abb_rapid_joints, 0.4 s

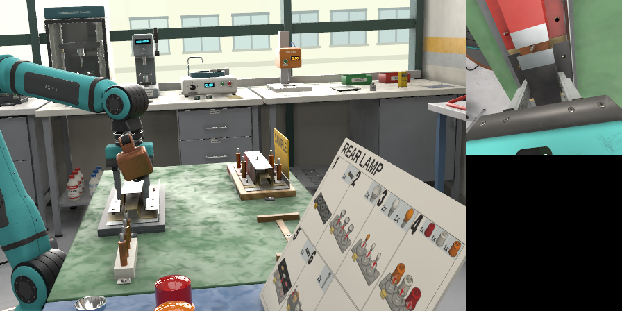R joints 15 -27 127 0 80 58, 370 -82 64, 0 0 -100, 96 29 0, 55. Camera 869 -1365 442, -18 96 -21, 98 18 -4
MoveAbsJ [14.9,-26.8,127.1,0.1,79.8,58.4], vmax, fine, tool0;
g_MoveTo 54.6;

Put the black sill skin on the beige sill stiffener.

MoveAbsJ [14.7,-26.9,127.5,0.1,79.3,58.5], vmax, fine, tool0;
g_MoveTo 44.2;
